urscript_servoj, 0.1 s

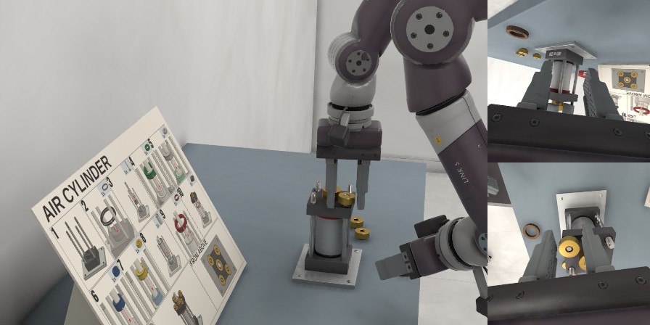R joints -28 45 29 75 0 31 103, 451 24 141, -1 0 -100, 97 26 -1, 35. L joints 4 52 64 95 -32 -80 -20, 351 91 80, 66 -48 -58, 59 81 0, 42. Torso joints 888. Base. Camera 173 1162 633, 34 -87 -35, -93 -37 1
servoj([-0.4971, 0.7931, 0.5115, 1.3004, 0.0034, 0.5403, 1.8015]) # right
rq_move(161) # right
servoj([0.0629, 0.9013, 1.1210, 1.6629, -0.5605, -1.4014, -0.3414]) # left
rq_move(141) # left
set_torso([0.888])
set_base([0.000, 0.000, 0.0000])

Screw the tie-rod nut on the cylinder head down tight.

servoj([-0.4941, 0.7745, 0.5265, 1.3203, 0.0120, 0.5213, 1.2400]) # right
set_base([0.000, 0.000, -0.0001])
